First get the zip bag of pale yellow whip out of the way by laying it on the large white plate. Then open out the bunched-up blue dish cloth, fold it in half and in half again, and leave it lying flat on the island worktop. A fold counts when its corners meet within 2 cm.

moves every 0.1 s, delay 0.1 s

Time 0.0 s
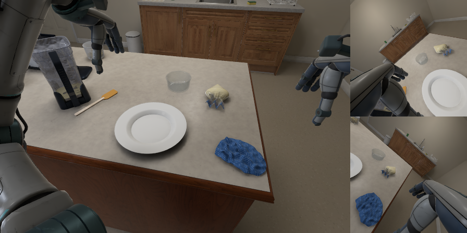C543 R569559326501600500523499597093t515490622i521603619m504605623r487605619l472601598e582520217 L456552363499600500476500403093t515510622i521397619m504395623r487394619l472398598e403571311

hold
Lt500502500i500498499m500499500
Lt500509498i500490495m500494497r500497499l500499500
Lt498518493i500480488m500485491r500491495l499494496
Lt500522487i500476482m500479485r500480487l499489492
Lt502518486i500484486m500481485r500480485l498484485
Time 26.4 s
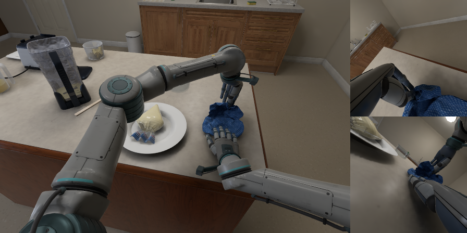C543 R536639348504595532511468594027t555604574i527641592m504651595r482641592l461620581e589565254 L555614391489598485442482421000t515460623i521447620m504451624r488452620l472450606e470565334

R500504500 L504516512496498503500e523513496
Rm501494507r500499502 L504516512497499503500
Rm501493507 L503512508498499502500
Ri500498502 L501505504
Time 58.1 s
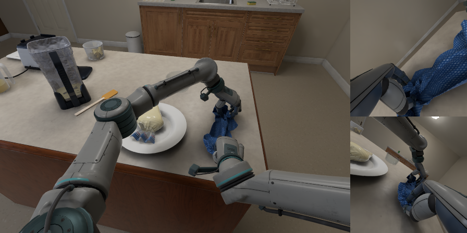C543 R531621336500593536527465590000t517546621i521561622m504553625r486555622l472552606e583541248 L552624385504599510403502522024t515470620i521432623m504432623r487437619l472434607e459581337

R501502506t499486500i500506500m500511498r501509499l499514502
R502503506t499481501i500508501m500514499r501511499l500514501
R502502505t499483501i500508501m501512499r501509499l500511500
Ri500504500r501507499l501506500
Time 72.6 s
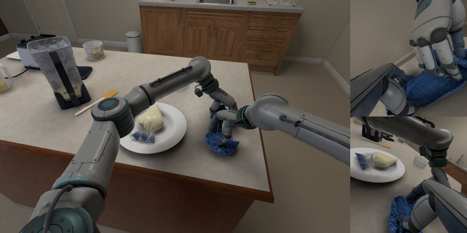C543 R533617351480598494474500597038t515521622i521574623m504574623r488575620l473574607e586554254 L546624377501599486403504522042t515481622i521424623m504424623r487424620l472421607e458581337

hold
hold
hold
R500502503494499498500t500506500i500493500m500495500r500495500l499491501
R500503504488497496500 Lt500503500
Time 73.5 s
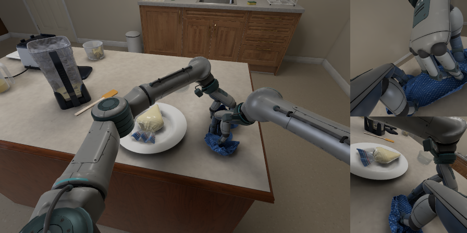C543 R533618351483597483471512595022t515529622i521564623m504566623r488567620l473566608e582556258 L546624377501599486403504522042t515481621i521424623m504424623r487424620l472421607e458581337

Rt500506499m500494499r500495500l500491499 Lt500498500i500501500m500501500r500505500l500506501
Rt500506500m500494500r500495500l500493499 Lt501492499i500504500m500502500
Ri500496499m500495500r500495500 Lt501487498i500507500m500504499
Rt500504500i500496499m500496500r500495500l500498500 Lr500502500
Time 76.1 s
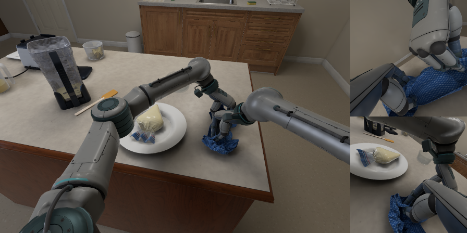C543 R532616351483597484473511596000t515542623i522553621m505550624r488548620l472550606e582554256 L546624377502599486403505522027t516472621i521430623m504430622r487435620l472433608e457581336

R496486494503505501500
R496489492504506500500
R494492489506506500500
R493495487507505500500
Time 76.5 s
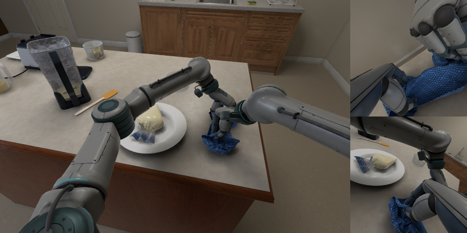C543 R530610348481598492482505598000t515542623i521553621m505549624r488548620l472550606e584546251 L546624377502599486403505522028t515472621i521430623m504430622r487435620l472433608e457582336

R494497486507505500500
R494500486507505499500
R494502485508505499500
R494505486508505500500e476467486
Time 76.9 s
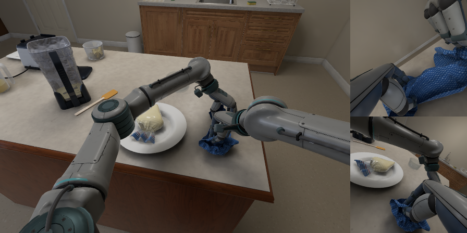C543 R527609342482598505490493599000t515542623i521553621m505549624r488548620l472550606e579533244 L546624377502599486403505522028t515472621i521430623m504430622r487435620l472433608e457582336

R495508486507505501500e469468488
R496510486506504501500e480481492
R496509488506504500500e508502496
R498506493504503500500e518510499
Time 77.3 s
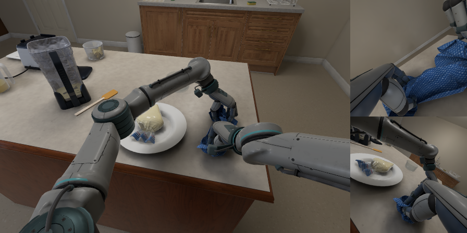C543 R525613335482597517496482598000t515542623i521553621m505549624r488548620l472550606e574526240 L546624377502599486403505522027t515472621i521430623m504430622r487435620l472433608e458582336

R500502499502501501500e509506500 Lt500503501
hold
hold
hold
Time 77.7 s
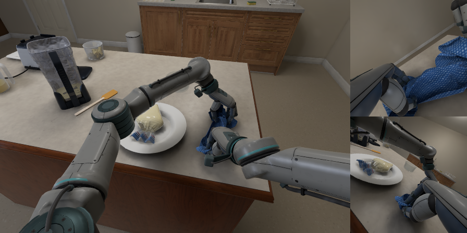C543 R525613334482596520498479598000t515542623i521553621m505549624r488548620l472550606e576527240 L546624377502599486403505522028t515472621i521430623m504431622r487435620l472433608e458582336

hold
R501500501
R501500501
R501500501
hold
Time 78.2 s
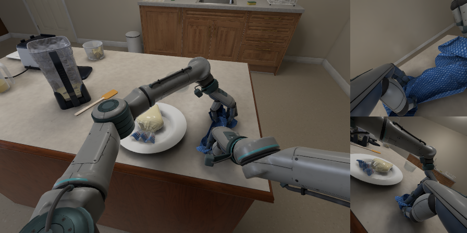C543 R525613334482596520498479598000t515542623i521553621m505549624r488548620l472550606e576527240 L546624377502599486403505522028t515472621i521430623m504431622r487435620l472433608e458582336

hold
R499509500503498502500
R498518500507496504500 Lt500504501i500499500m500499500r500497500l500497500
R499521500508495505500 Lt500505501i500498500m500497500r500494500l500494500
R499519500508495504500 L500503501t500506501i500498500r500492500l500493500
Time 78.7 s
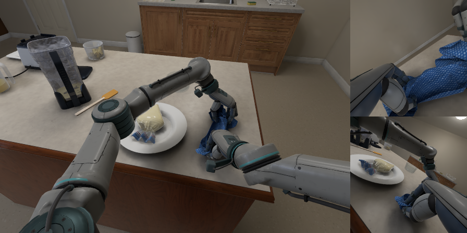C543 R524618334478594525495473596000t515542623i521553621m505549624r488548620l472550606e589540242 L546624377502599486403505522028t516472621i521429623m504430622r487433620l473432608e458582336

R499513501506496503500 L499495500t499506501i500498500m500497500l500494500
R499508501503498502500 L498484500t499506501m500497500
L497476494500501500500m500499501
L496476487500501501500t500501500
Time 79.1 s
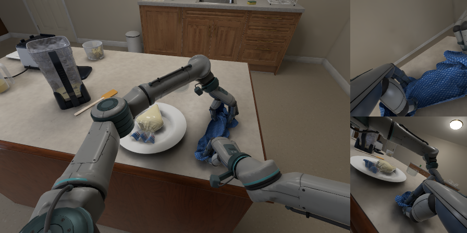C543 R523622334473591531491466594000t515542623i521553621m505549624r488547620l472550606e595550241 L545619376501599485403504522037t515478622i521427623m504426622r487427620l473425608e456579336

L494480480500501502500t500499500
L493484477501502502500
L493489478500502502500
L494491482500501502500
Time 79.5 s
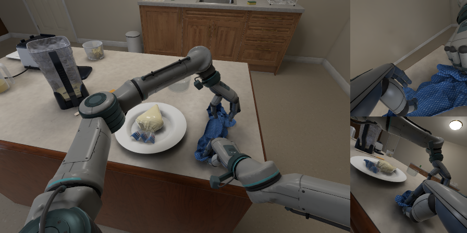C543 R523622334473591531491466594000t515542623i521553621m505549624r488547620l472550606e595550242 L542611368498599487403501525037t515478622i521427623m504427623r487426620l473424608e449576336

L497495489
hold
hold
hold
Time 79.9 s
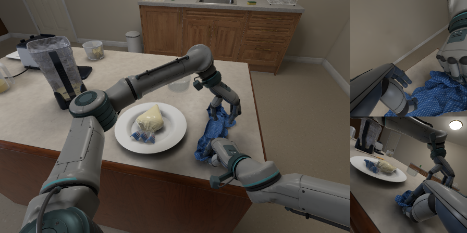C543 R523622334473591531491466594000t515542623i521553621m505549624r488547620l472550606e595550242 L541610364497599487403500525037t515478622i521427623m504427623r487426620l473424608e447575336

hold
hold
R499500499 L500499499
R499500499
hold
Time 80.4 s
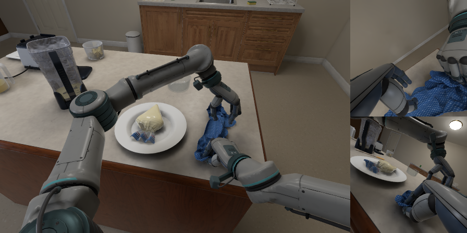C543 R523622334473591531491466594000t515542623i521553621m505549624r488547620l472550606e595550242 L541609364496599487403500525037t515478622i521427623m504427623r487426620l473424608e447575335

hold
L498508497501507499500t500505500i500495500m500495499r500495500l500495499
L497517493501513497500e499512501
R500500500 L497521493501513497500m500496500e499515499
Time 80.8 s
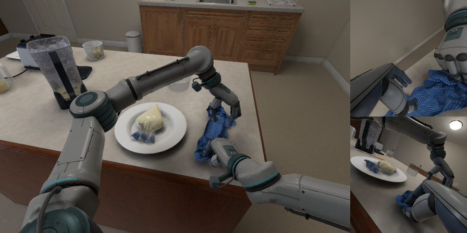C543 R523622334473591531491466594000t515542623i521553621m505549624r488547620l472550606e595550242 L540613362497599488406502534043t515481622i521423623m504423623r487423620l473421607e447577336

L496520495501510498500
L497517498501506499500
L498515500
L499514500
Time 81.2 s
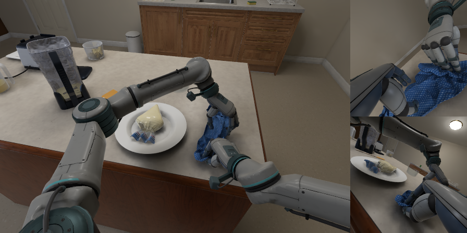C543 R523622334473591531491466594000t515542623i521553621m505549624r488547620l472550606e595550242 L539621361498599489410503544046t515483622i521422623m504422623r487422620l473420607e447581335

L499513500
L499507501
hold
hold
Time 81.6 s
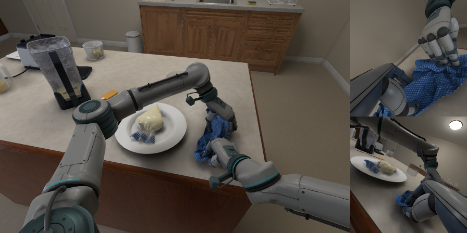C543 R523622334473591531491466594000t515542623i521553621m505549624r488547620l472550606e595550242 L539624361498599490410503544046t515482622i521422623m504422623r487422620l473420607e446582335

hold
L500496500t500495500i500505500m500506499r500505500l500505501
L500490500
L500488500t500495500i500505500m500505500r500506500l500505501
L500490500t500497500i500504500m500503500l500504500
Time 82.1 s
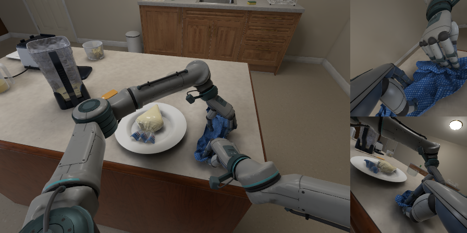C543 R523622334473591531491466594000t515542623i521553621m505549624r488547620l472550606e595550242 L539621361498599489410503544036t515478622i521427623m504427622r487427620l473424608e446581335

L498495502t500494499m500501500r500504500l500505500
L497501504t502479493i500511498m500505498r500504500l500504500
L498506503t500495499i500502500m500502500r500501500l500501500
L499510501t501488496i500507499m500505499r500501500l500501500
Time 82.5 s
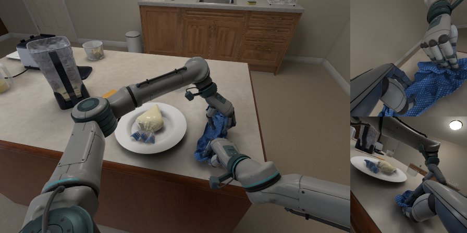C543 R523622334473591531491466594000t515542623i521553621m505549624r488547620l472550606e595550242 L538620362498599489410503544016t516464618i521435622m504431622r487431620l473429608e446581335

L500511500t499512504i500495501m500498501r500498500l500498500
L500509500m500498501
L500505500
hold
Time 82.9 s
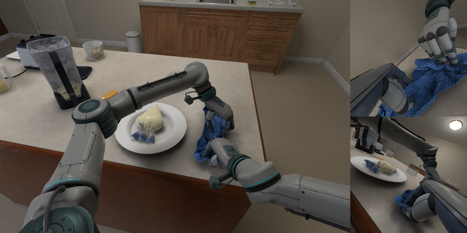C543 R523622334473591531491466594000t515542623i521553621m505549624r488547620l472550606e595550242 L538624362498599489410503544028t516473621i521430623m504430623r487429620l473427608e446582335

hold
L501502500t499516500i500488500m500489500r500489500l500489498
L502502499t500531499i500477499m500478500r500480500l500482496
Lt500542497i500470496m500475501r500468500l498474491
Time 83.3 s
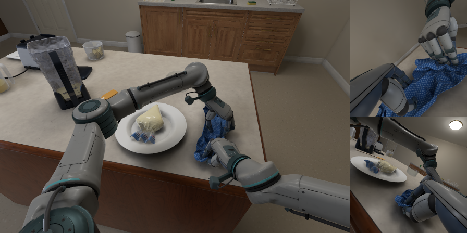C543 R523622334473591531491466594000t515542623i521553621m505549624r488547620l472550606e595550242 L539624362498599489410503544051t515485622i521419623m504419623r487419620l473418606e446582335

L501503500t500540494i500478496m500477500l499482493
L502503500t502528493m500485499l499489495
L502501499t500509497m500491499l500497498
L502501499t501492504m500495500l500499499
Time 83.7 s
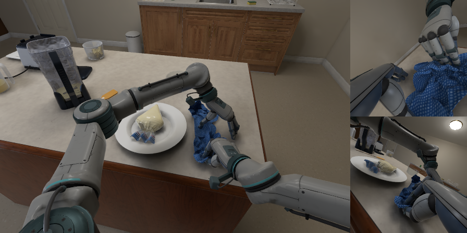C543 R523623334473591531491466594000t515542623i521553621m505549624r488547620l472550606e595550241 L539625362498599489410503544093t517525616i521397619m504396623r487395620l471399599e447582335

L502500499t500486506m500499500
L502500499l500499500
L502501499t498491502
L503501499t498492501
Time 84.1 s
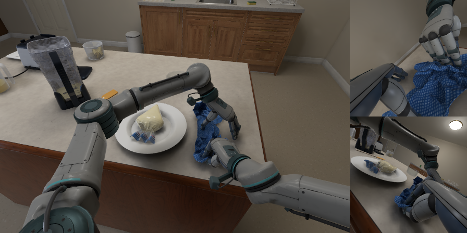C543 R523622334473591531491466594000t515542623i521553621m505549624r488547620l472550606e595550242 L540624362498599490410503544093t516514621i521396619m504395623r487395620l471398598e447582336

L503502499t498492501
L503502499t498493501
L502502499499500499500e501505500
L503503499
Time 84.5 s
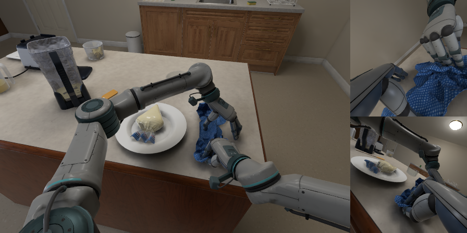C543 R523622334473591531491466594000t515542623i521553621m505549624r488547620l472550606e595550242 L541624361498599490410503544093t515508622i521396619m504395623r487395620l471398598e448582336

hold
L502503499
Lt499498501
Lt500498501
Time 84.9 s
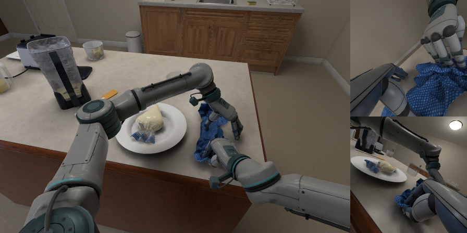C543 R523622334473591531491466594000t515542623i521553621m505549624r488547620l472550606e595550242 L542624361498599490410503544093t514508622i521396619m504395623r487395620l471398598e448582336

Lt500498501
Lt500498501
hold
L499502501t501494500i500505502m500506500r500506500l500504502
L499493501t501489500i500511503m500512500r500512500l501509504
L499482500i500511503m500512500l501507504
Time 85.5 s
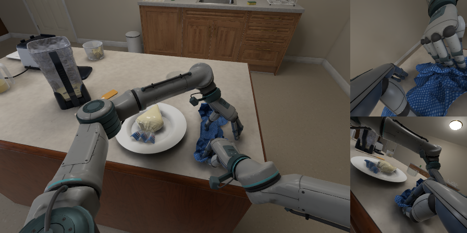C543 R523622334473591531491466594000t515542623i521553621m505549624r488547620l472550606e595550242 L541623361498599489410503544088t515504622i521401621m504401623r487401620l472402600e448582336

L498475499t500490499i500510502m500512500r500509499l500503502
L496476498499499499500t500489499i500509501m500512500r500510499
L490483496497498499500t500490500i500512501m500512500r500511500l500508503
L484491494496497500500t500491500i500514500m500512500r500512500l500510503
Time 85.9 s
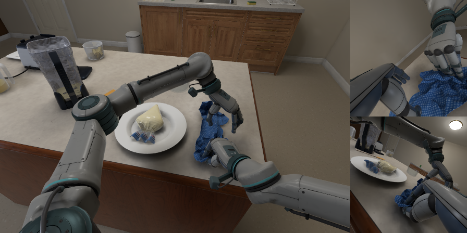C543 R523622334473591531491466594000t515542623i521553621m505549624r488547620l472550606e595550242 L539613360499599487409505542060t515491622i521415623m504416623r487414619l472407603e446578335

L480494494496496500500t500493500i500513500m500512500r500512500l500510503
L480495494496496499500t500495500i500510500m500512500r500512500l500508502
L480496493496496499500t500495500i500511500m500511500r500512500e479503493
L481497493496496500500t500494500i500505500m500506500r500505500l500505501e480503492
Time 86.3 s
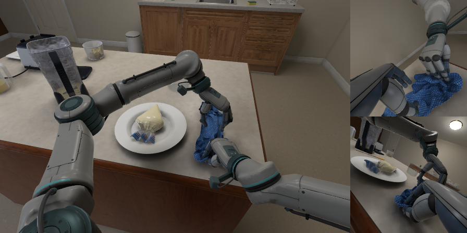C543 R523622334473591531491466594000t515542623i521553621m505549624r488547620l472550606e595550242 L531611357501598482407508536038t515483622i521430623m504431623r487429620l472419606e436578333

L483500493496497500500t500493500i500505500m500504500r500505500l500514501e482503493
L487503492497498500500t500492500
L491508491498499500500t500498499i500503499m500502499
L495509492t501486496i500509498m500504498
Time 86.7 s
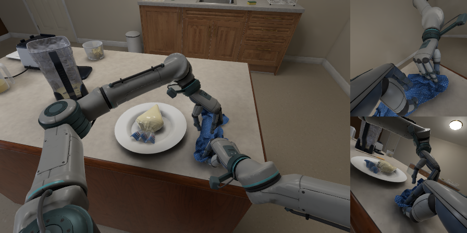C543 R523622334473591531491466594000t515542623i521553621m505549624r488547620l472550606e595550242 L525612353502597478406509532025t515475622i521435623m504435623r487434620l472432607e429579330

L497511493t500496500i500499500m500499500
L498512494i500497501m500499501
L499512496t500499500i500499500m500500501
L499512497t501485495i500509498m500505499
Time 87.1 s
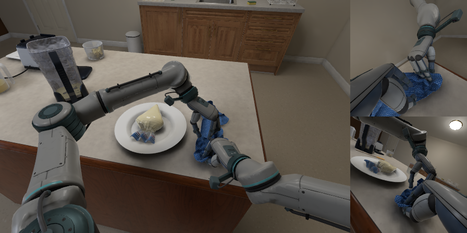C543 R523622334473591531491466594000t515542623i521553621m505549624r488547620l472550606e595550242 L523617350502597477406509532020t516470621i521436623m504436623r487434620l472433607e426580329

L499513498t499500501i500499500m500499500
L500513500t499504502
L500512500
L500512500m500499500
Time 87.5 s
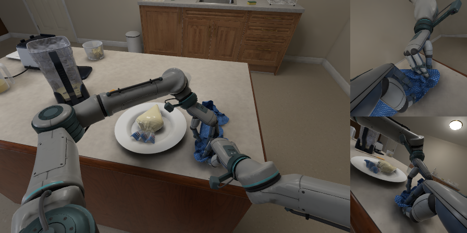C543 R523622334473591531491466594000t515542623i521553621m505549624r488547620l472550606e595550242 L523623350502597477406509532019t515469622i521435623m504435623r487434620l472433607e426581329

L500508500
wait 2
Lt500502501
Rt501515494
R500500499t501507496i499499500m500501499r499507501l498506501
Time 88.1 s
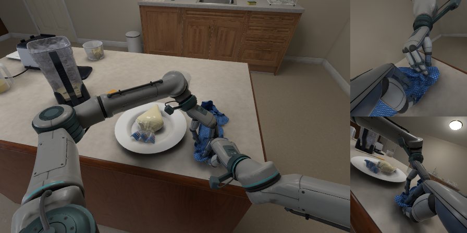C543 R523622334473591531491466594000t515542623i521553621m505549624r488547620l472550606e595550242 L523624350502597478406509532019t515469621i521435623m504435623r487434620l472433607e426581329

R501500498t500492499i500511502m499515502r499517501l498514502 Lt499503501
R501499497t500482500i501517503m499520500r500519500l499520502
R501498497t500480500i500515502m500519499r500518499l501517500
R501497498t500487500i500511500m500510498
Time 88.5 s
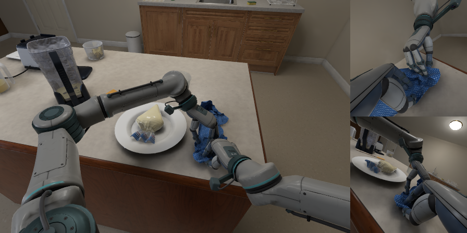C543 R523622333473591531491466594019t515531622i522565623m504565624r487565620l471566608e595550241 L523624350502597478406509532019t515469622i521435623m504435623r487434620l472433607e426581329

R500497498i499505500l502506499 Lt499503501
R500498499i500502499
Lt499504501
hold
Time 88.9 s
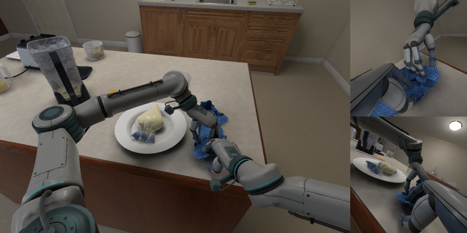C543 R523621332473591531491466593034t515523622i521572623m504572623r487572620l473574608e595549240 L523624350502597478406509532019t515469622i521435623m504435623r487434620l472433607e426581329

hold
hold
Lt499504502
R500501501
hold
hold
Lt499505501
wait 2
R503486499500499500500
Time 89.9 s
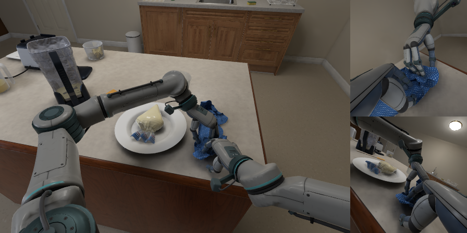C543 R523621332473591531491466594034t515523622i521572623m504572623r487572620l473574608e595549240 L523624350502597478406509532020t515469622i521435623m504435623r487434620l472433607e426581329

R509474496499497499500e493469483
R520475493498493498500e489461476 Lt498505501
R529482492497489497500
R535485493497486496500
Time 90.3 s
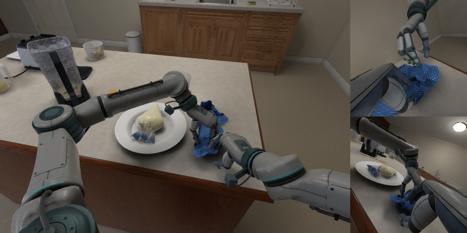C543 R531611329473593526481468593034t515523622i521572623m504572623r487572620l473575608e592535231 L523624350502597478406510532020t515469622i521435623m504435623r487434620l472433607e426582329

R535486493497486496500 Lt499506501
R530488494497489497500
R523492495497491497500
R514496498
